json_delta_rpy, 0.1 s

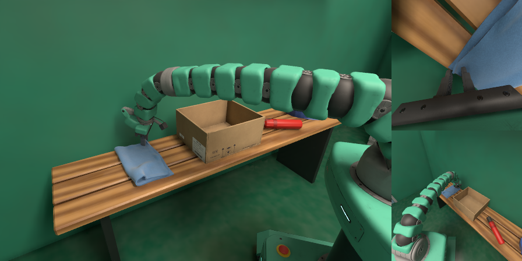R 810 -266 26, 23 -20 -95, -9 97 -23, 22. Camera 390 493 542, 21 -85 -48, -97 -25 1

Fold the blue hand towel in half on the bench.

{"arm": {"position": {"x": -1.5, "y": 1.7, "z": 13.2}}}
